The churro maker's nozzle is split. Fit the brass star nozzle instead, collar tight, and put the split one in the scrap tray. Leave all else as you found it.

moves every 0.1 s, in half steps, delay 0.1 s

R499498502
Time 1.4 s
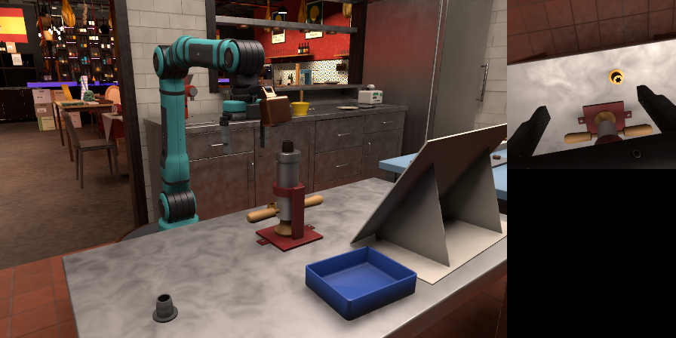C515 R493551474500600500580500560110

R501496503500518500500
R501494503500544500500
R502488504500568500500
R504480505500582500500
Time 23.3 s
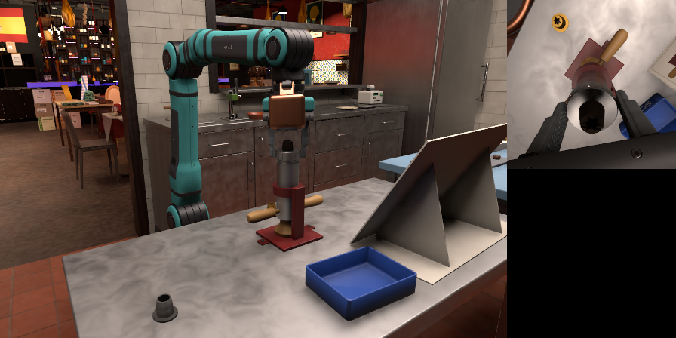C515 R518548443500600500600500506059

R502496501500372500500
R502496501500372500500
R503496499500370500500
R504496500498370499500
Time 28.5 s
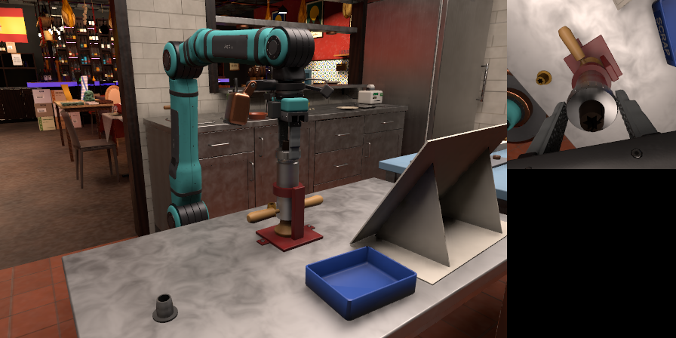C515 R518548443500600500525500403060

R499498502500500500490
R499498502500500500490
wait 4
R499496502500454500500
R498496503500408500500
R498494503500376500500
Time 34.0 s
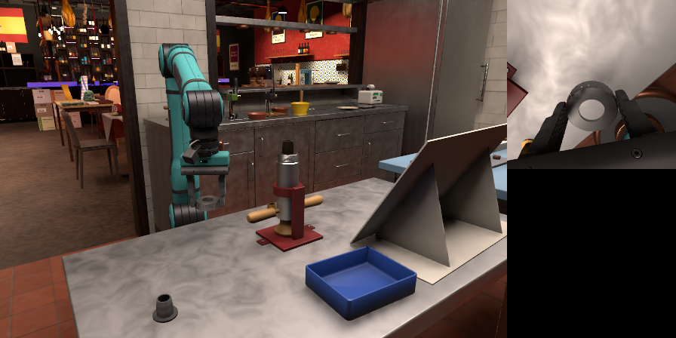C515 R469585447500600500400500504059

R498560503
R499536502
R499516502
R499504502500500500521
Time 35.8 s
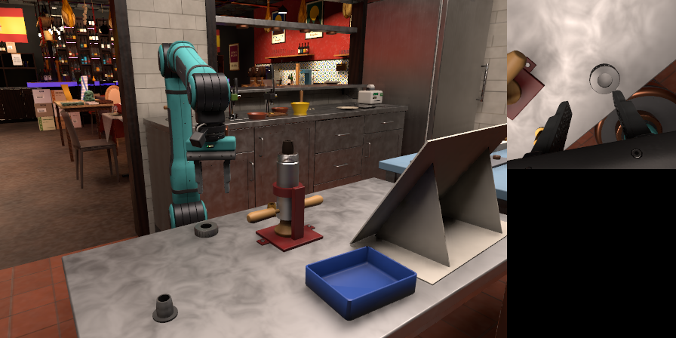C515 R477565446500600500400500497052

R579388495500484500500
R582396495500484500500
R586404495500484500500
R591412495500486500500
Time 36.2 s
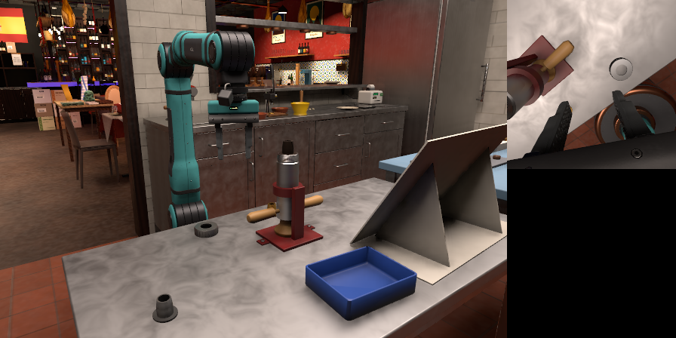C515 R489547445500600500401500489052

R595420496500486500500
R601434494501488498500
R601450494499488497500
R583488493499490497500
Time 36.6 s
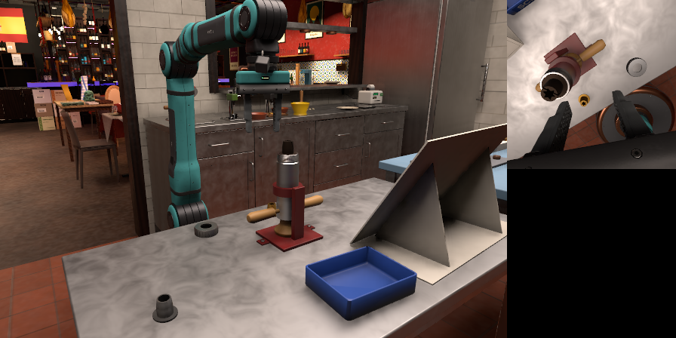C515 R508531443499600500402499479052

R559526495500492500500
R529564498
R510580499
R500572500
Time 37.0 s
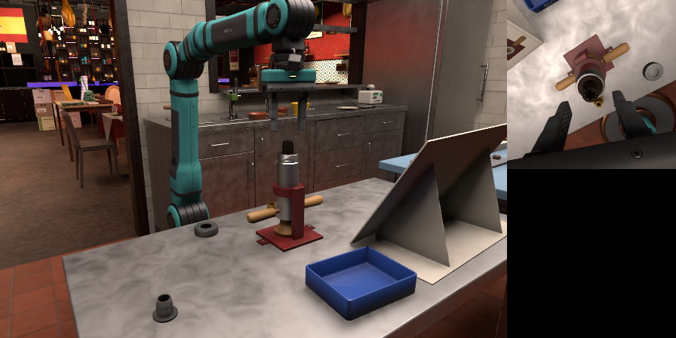C515 R518537442499600500403499475052

R500550500
R501524503
R501508503
R499500502
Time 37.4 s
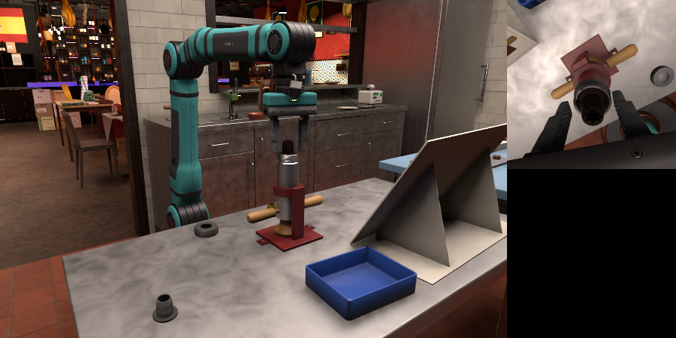C515 R518546442499600500403499475052

R499498502498500499460
R499498502498500499460
R499498502500500500460
R499498502501500498474
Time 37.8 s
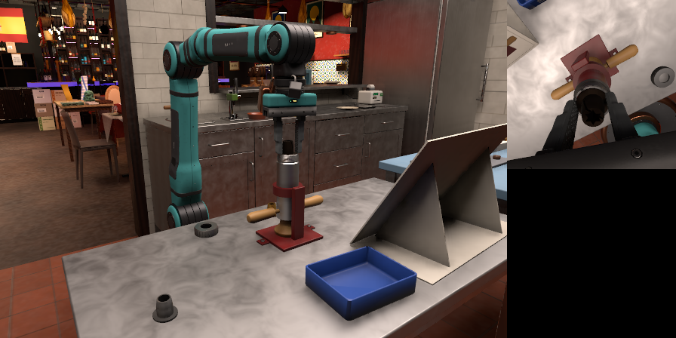C515 R518546442500600499403500475026

hold
hold
hold
R502478501
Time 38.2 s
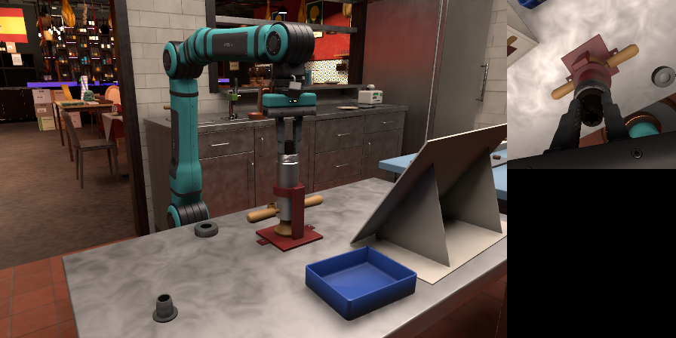C515 R518546442500600500403500475025

R506458494
R515446474500500500500
R523454449
R537478422
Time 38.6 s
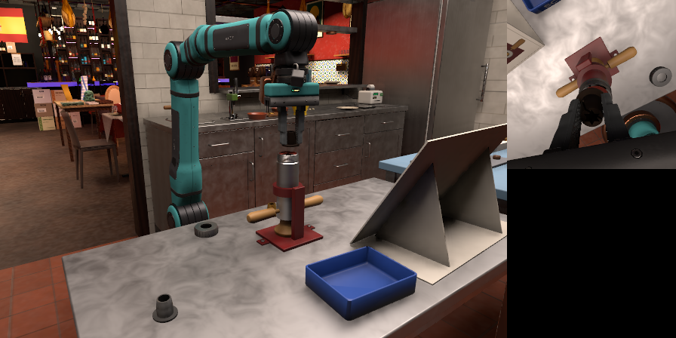C515 R521538438500600500403500475025

R545500404500502500500
R551522398
R551534398
R552544400498502499500
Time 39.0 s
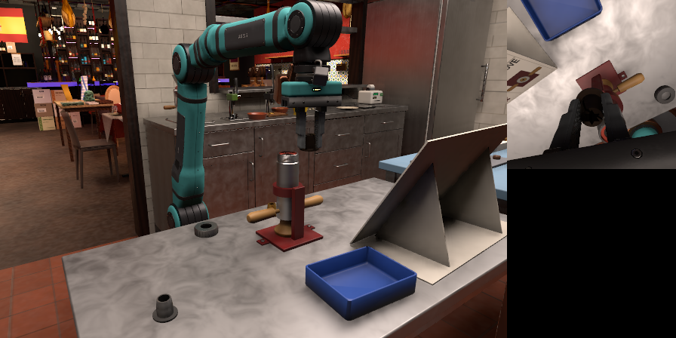C515 R530541420500600501403500476025

R549554401
R544566405
R539574409498502499500
R535580416
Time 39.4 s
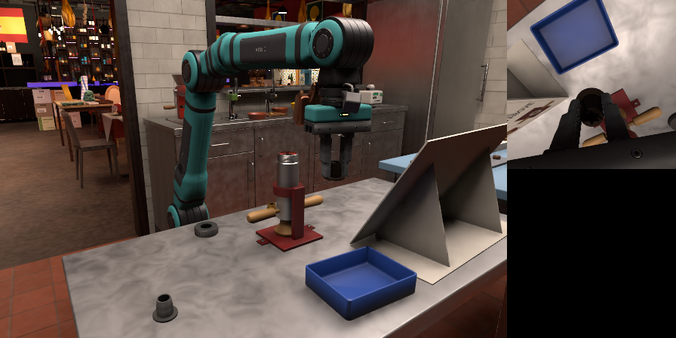C515 R538553402500600501403500477025

R535588425
R531600439500502500500
R526610452
R518614469
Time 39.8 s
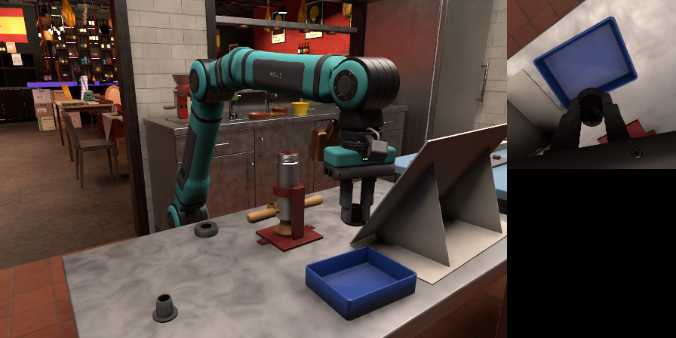C515 R544571389500600501402500478025

R511612485498502499500
R503596495
R497578501
R497554501
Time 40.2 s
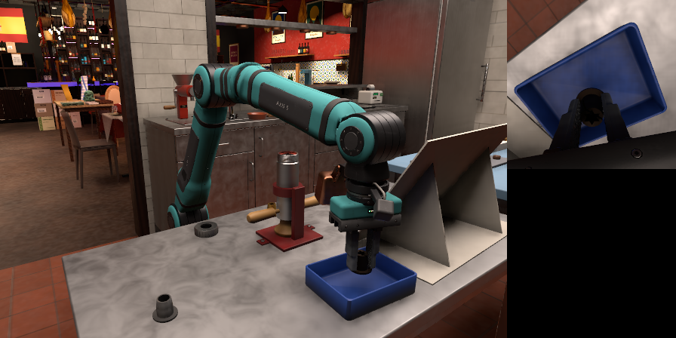C515 R545590387500600500402500479025

R501536503
R502516504
R501506503499500502521
hold
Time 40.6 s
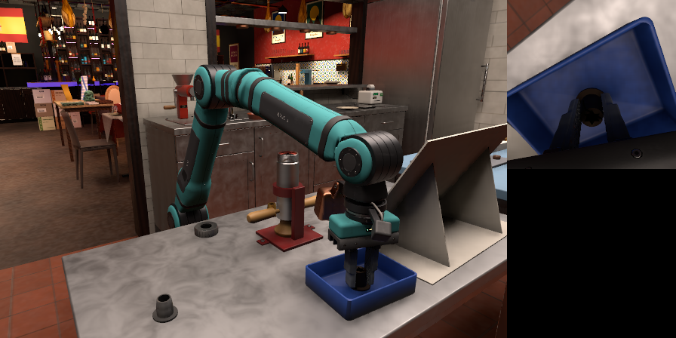C515 R545595387500600500402500479038

hold
hold
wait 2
R499470502
R497442501
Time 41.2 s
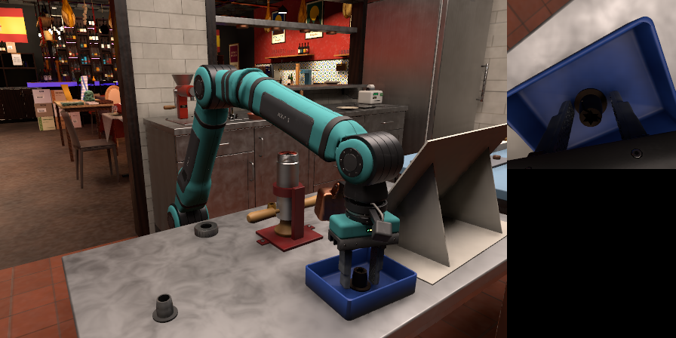C515 R545595387500600500402500479046

R495410504500504500500
R494396510500510500500
R493384524500516500500
R487378541500518500500
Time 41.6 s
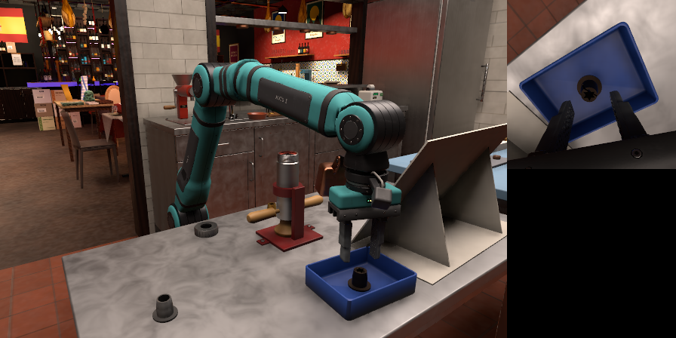C515 R545577389500600500401500484046

R480380558500520500500
R473386570500522500506
R469396581500524500500
R466406594500526500500
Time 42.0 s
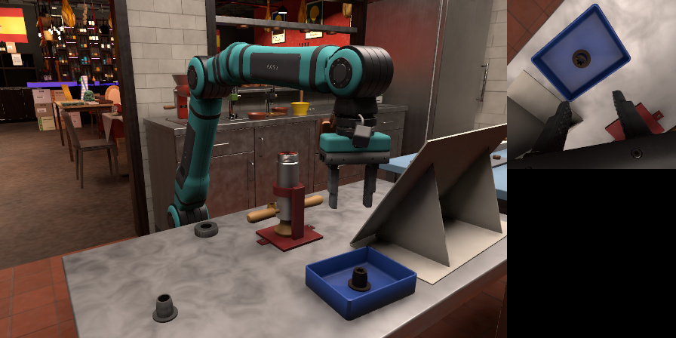C515 R540556400500600500400500498052

R460422604500526500500
R452434613500526500500
R451448619501526498500
R451458622501526498500
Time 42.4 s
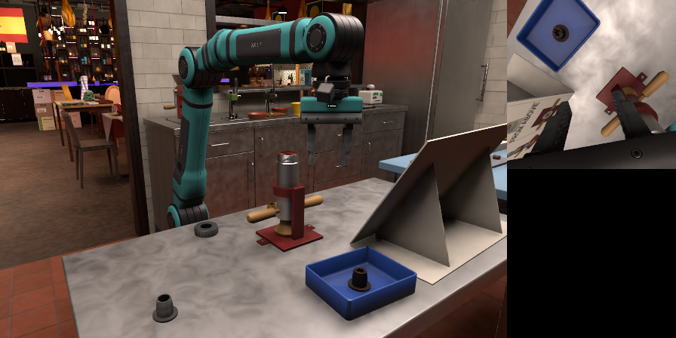C515 R532544420500600499401500515052

R452472625500528500500
R452484625502528501500
R452498625502528501500
R452512621503526499500
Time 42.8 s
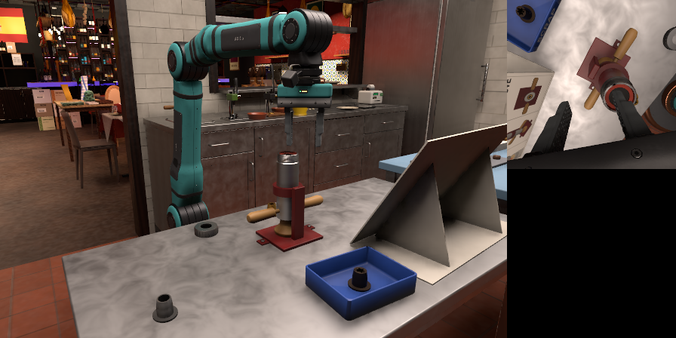C515 R524541442500600499405500532052

R452530618500526500500
R452546613500526500500
R454566598500524500500
R459582585503524499500
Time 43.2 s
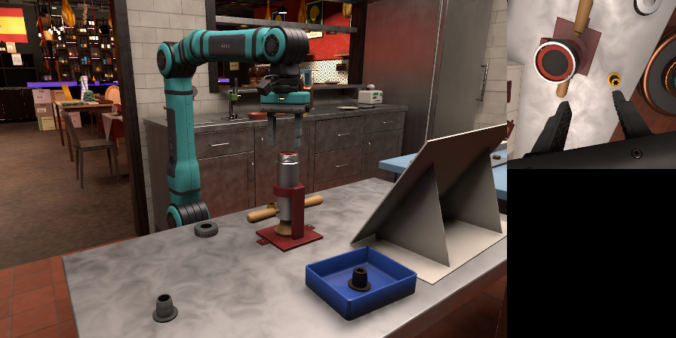C515 R515549463500600499412500547052

R468600570503522499500
R477612559501522498500
R483620541500520500500
R488618525500518500500
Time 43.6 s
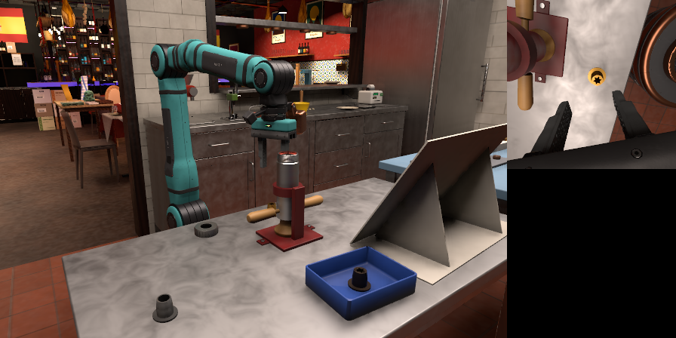C515 R510569474500600500419500559052

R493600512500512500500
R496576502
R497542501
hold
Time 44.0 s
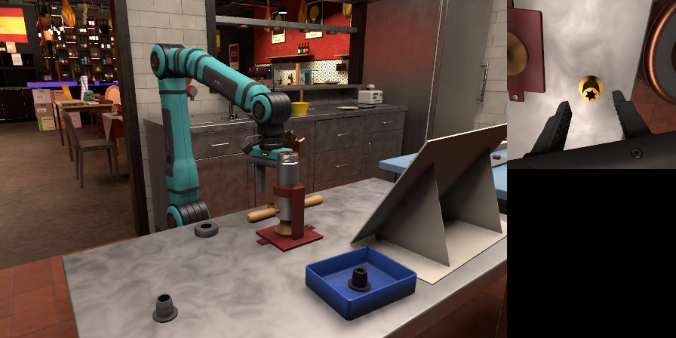C515 R510584475500600500423500564052

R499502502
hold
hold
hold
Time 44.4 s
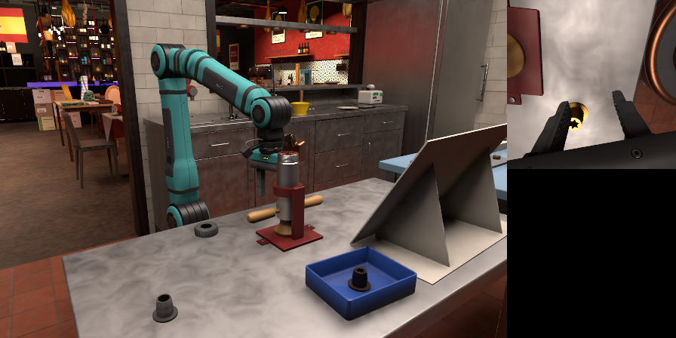C515 R510585475500600500423500563052

hold
hold
R515484506500506500500
R533472510500510500500
R557468513500516500500
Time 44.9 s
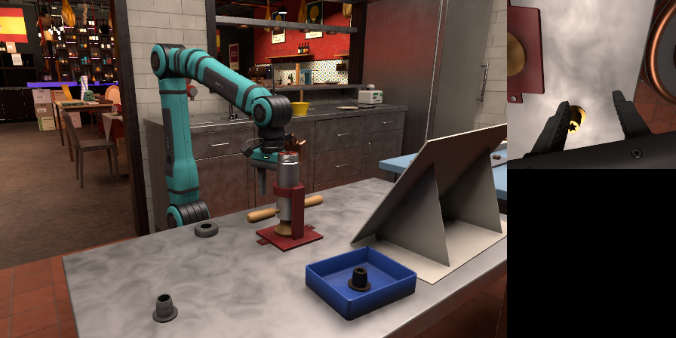C515 R512583475500600500424500566052

R570476511500520500500
R567504509500522500500
R550536506501522498500
R527562505501516498500
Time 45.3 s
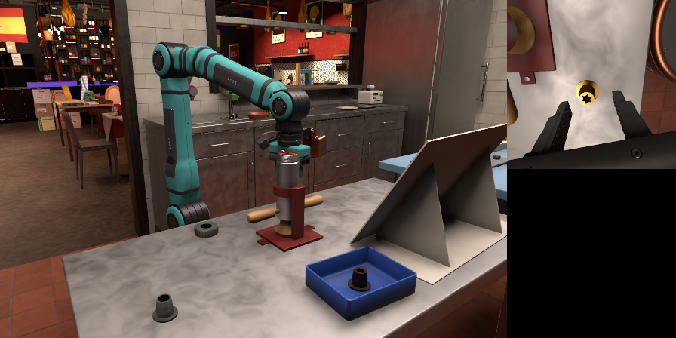C515 R524583477499600500434500575052

R512570503
R502558504498504499500
R498542503
R498520503
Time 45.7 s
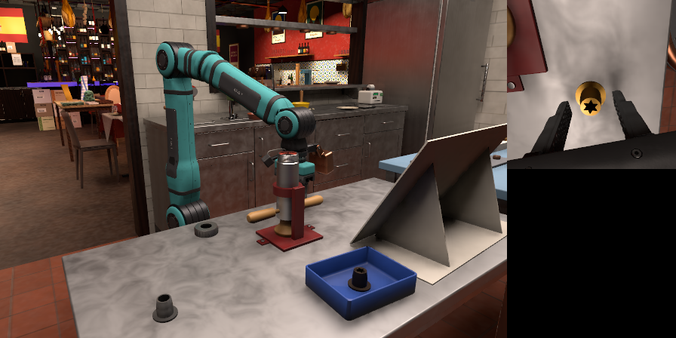C515 R526593477500600500437500578052

hold
hold
R500498500500500500460
R500498500500500500460
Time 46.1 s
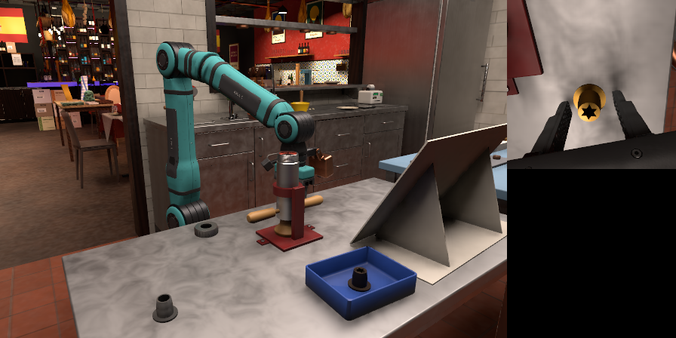C515 R526595477500600499437500578040

R500498500500500500460
R497498501
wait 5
R498498499
hold
hold
hold
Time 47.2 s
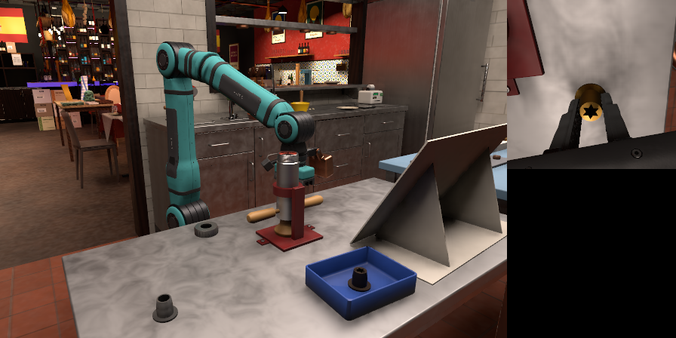C515 R525595477500600499437500578025

R499472502500496500500
R500442500500492500500
R496406495501484498500
R493384489500476500500
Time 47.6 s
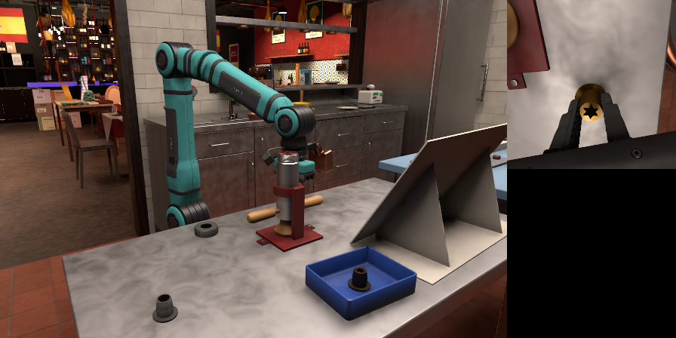C515 R526589477500600499435500576025

R488374477500470500500
R490376466500466500500
R491380455502462501500
R491382448501460503500
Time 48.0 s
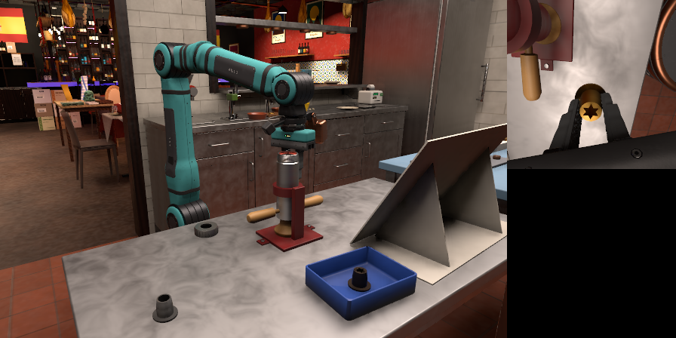C515 R524567472501600500421501562025

R487388439499460502500
R481394429499462502500
R479402421500462500500
R479410413500464500500
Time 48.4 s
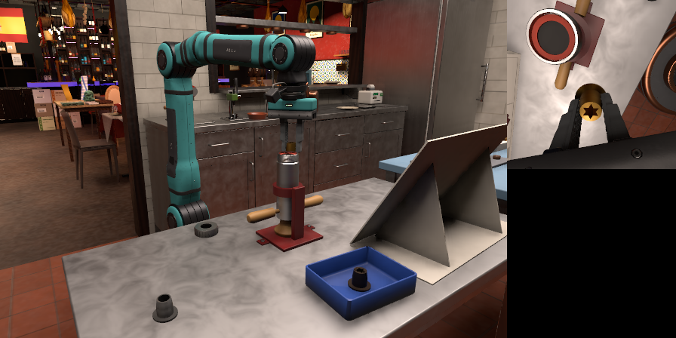C515 R521545459500600500407500537025

R481426414499470502500
R481446422499476502500
R486484445497484501500
R490518469498490499500
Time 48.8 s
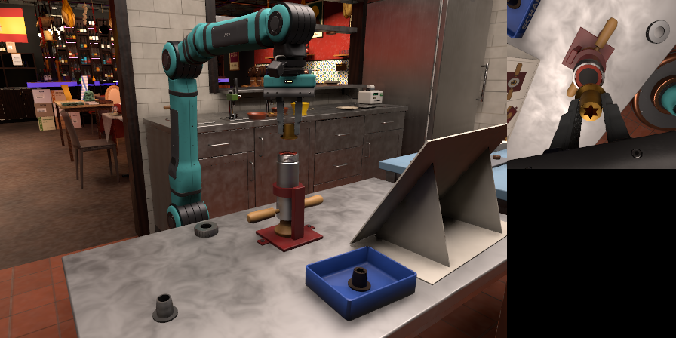C515 R518535444500600501402500521025

R496538491
R499540502
R501528503
hold
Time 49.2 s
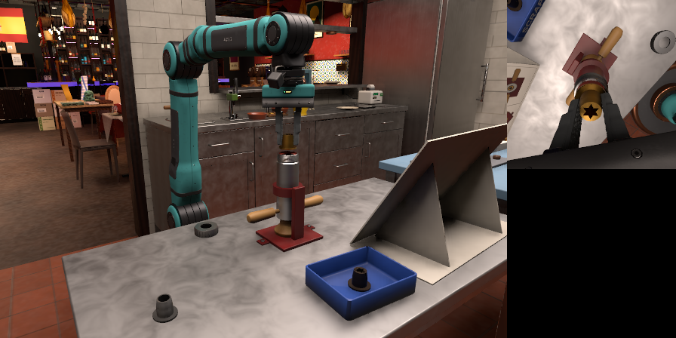C515 R518542443500600500402500519025

R501500503
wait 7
R500496504
R500498504
R500502504
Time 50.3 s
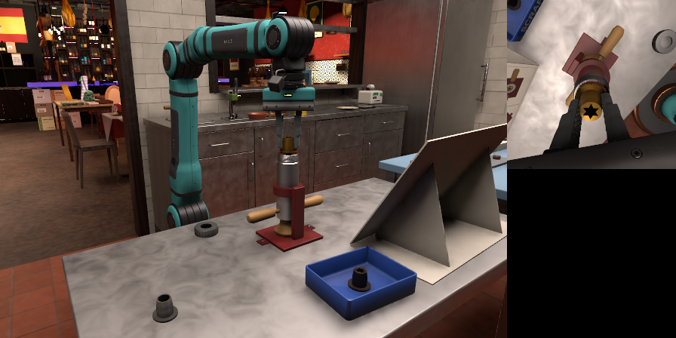C515 R518543443500600500402500519025

R498506503
R498508503
R498504503
hold
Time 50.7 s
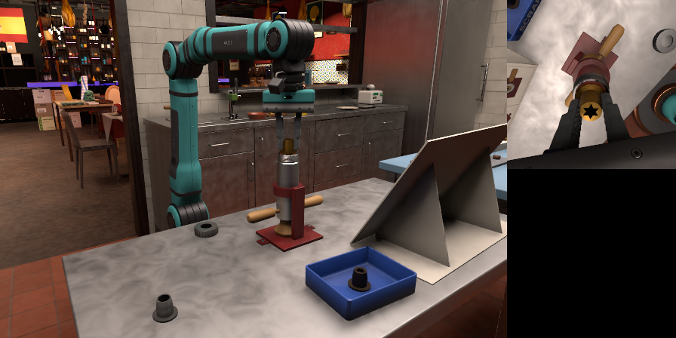C515 R518544444500600500402500519025

hold
R500498500
R501494498
hold
hold
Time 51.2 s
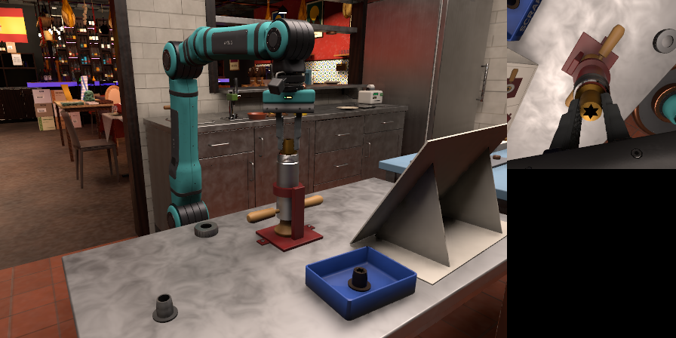C515 R518544443500600500402500519025

R499500502
R499502502
R499502502
hold
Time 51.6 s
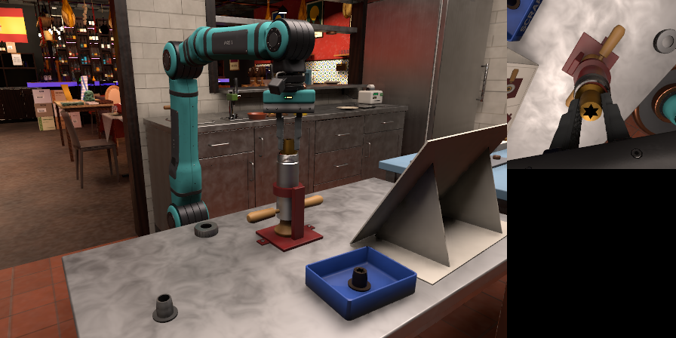C515 R518544443501600500402501519025

hold
R497500501
R495500501
R495502501
R495504501
R496502502
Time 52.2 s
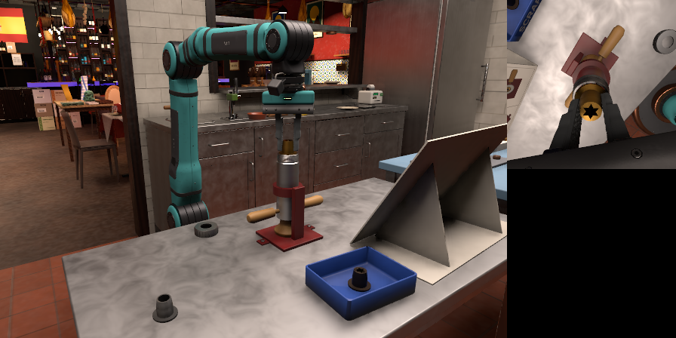C515 R518545443500600500402500519025

R495502504
hold
hold
hold
R499496502500500500500
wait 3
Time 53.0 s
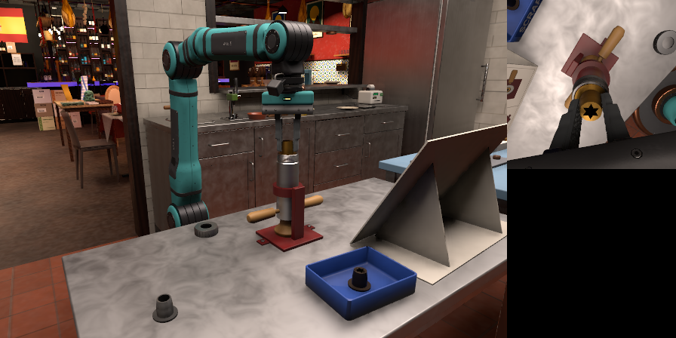C515 R518545443501600499402501519025

R499498502500500500525
hold
hold
hold
R497490501
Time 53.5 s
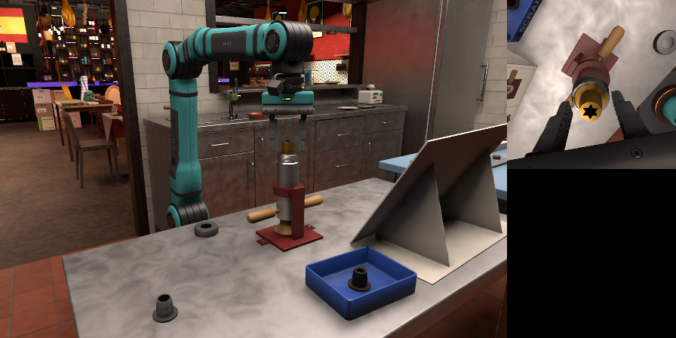C515 R518545443501600499402501519050

R497470501502500501500
R493450500
R483438502
R462442506500498500500
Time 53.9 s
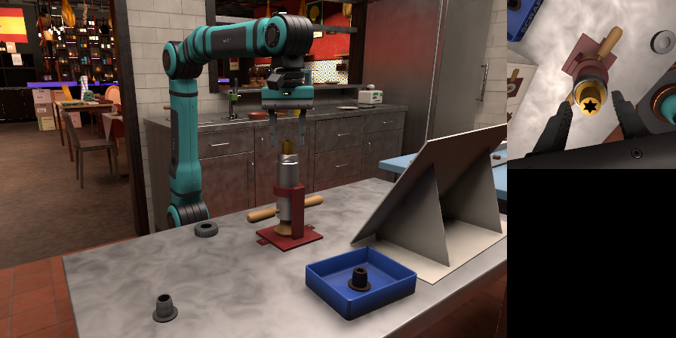C515 R517539443500600500402500519050

R429456510
R401478511500496500534
R383502510499494502500
R381524509499494502500
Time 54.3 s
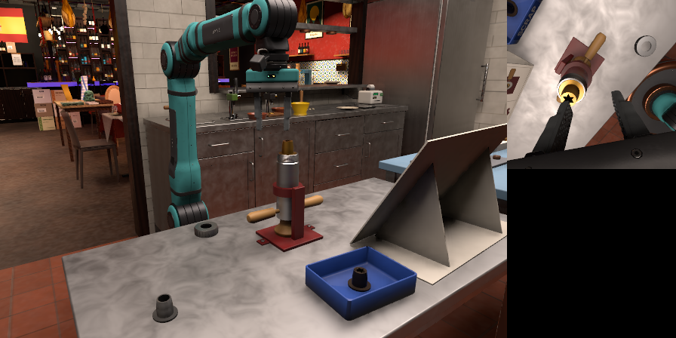C515 R504532444501600500401501517067

R389544511499494502500
R398560512500494500500
R404576513500494500500
R412588511499494502500
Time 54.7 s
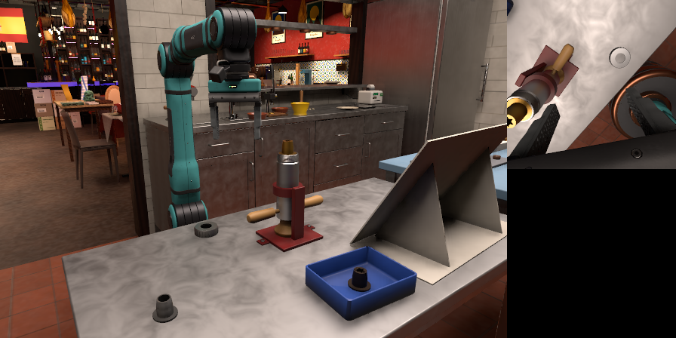C515 R484541446501600500401501513084

R423598508499494502500
R439604506499494502500
R455610506
R471612506499496502500
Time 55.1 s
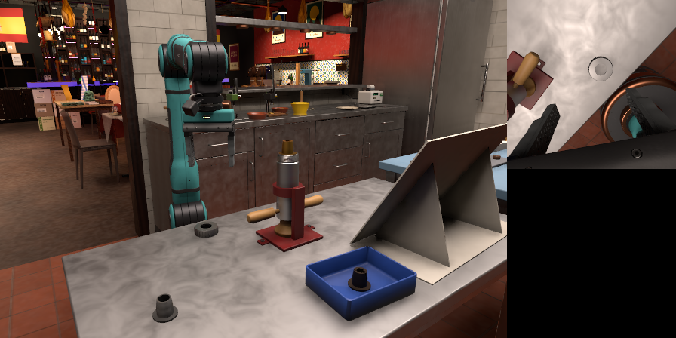C515 R471559447501600500400501509084

R483612506499496502500
R491606507502496501500
R496586507
R499560506500498500500
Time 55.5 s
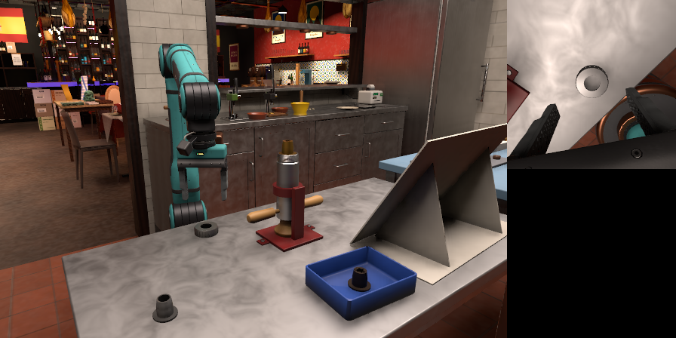C515 R468580448500600500400500507084

R500530504
hold
hold
hold
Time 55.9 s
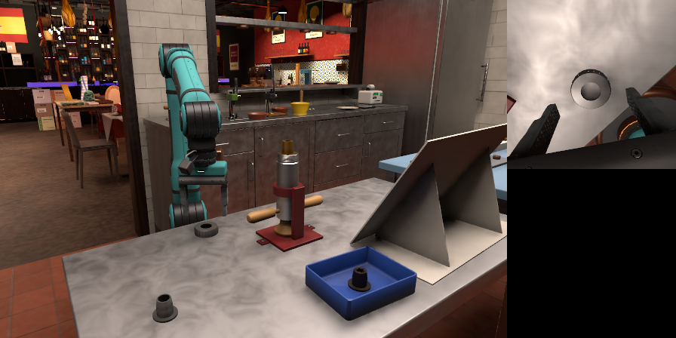C515 R468586448500600500400500506084

R501514498
R501530494
R501546494
R498548499
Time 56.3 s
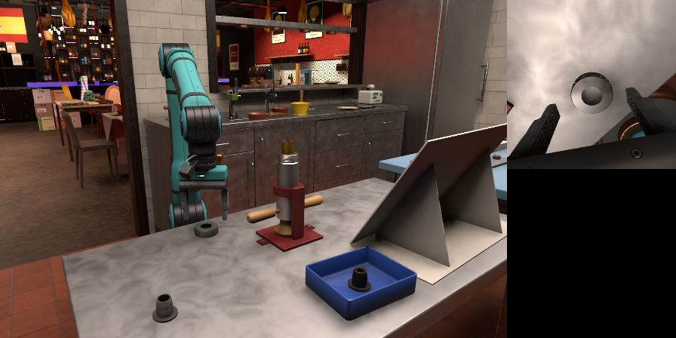C515 R468590447500600500400500506084

R499540502
R501530503
R501516503
hold
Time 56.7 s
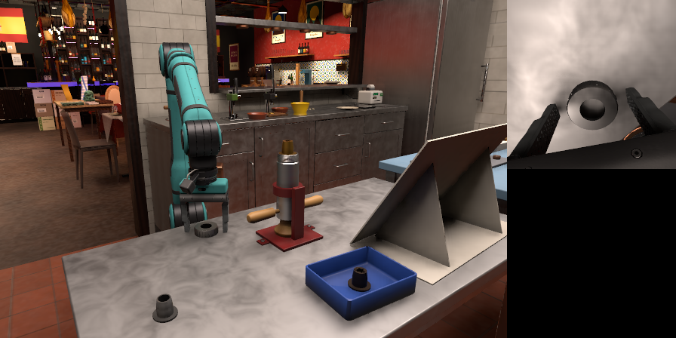C515 R468597447500600500400500506084

hold
R499498502500500500460
R500498500500500500460
R500498500500500500460
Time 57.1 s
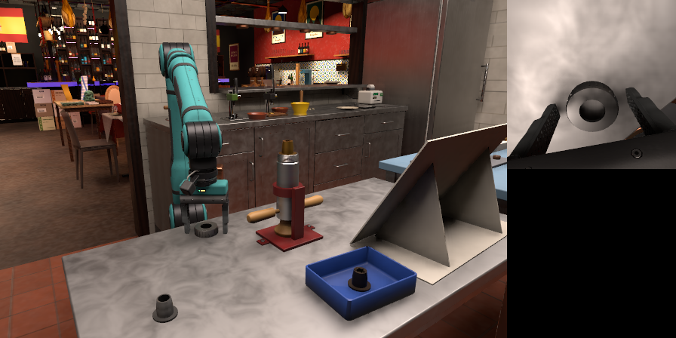C515 R468597447500600500400500506063

R501498503500500500460
R501498503500500500490
R501498503500500500490
R499498502500500500490
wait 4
R500472500
R501444498500498500500
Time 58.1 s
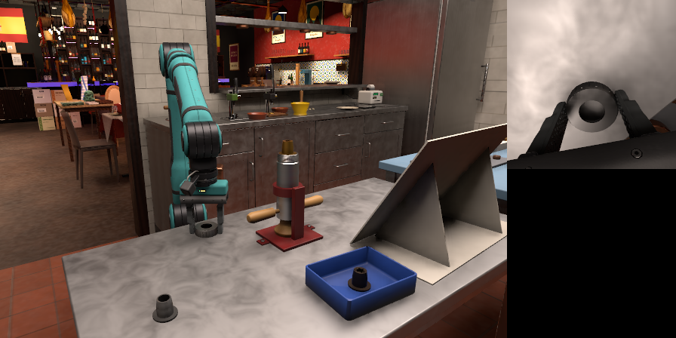C515 R468596447500600500400500506059

R507410500500494500500
R513392501500492500500
R521380500500490500500
R526378499500488500500
